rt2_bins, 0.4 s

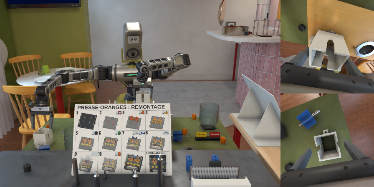R 560 -506 116, 30 -3 -95, -10 -100 0, 98. L 362 82 235, -31 0 -95, 0 -100 0, 97. Base. Camera 1909 117 762, -95 -3 -31, -3 100 -2

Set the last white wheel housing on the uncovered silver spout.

0 128 128 90 128 128 128 27 128 128 157 128 128 128 31 128 128 128
